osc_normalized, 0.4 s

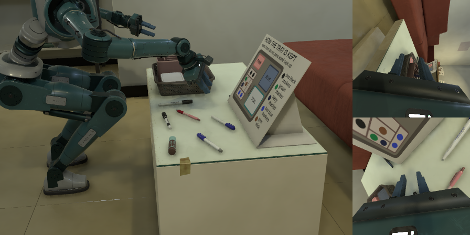R 517 -380 498, 54 20 -82, -44 -76 -48, 28. L 439 352 581, 80 -51 -30, 0 -51 86, 38. Base. Camera 98 -1791 988, 19 90 -38, 97 -22 -4

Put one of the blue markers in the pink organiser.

[0.063, -0.440, -0.065, 0.083, 0.253, -0.362, 0.49, 0.000, 0.000, 0.000, 0.000, 0.000, 0.000, 0.32, 0.000, 0.000, 0.000]
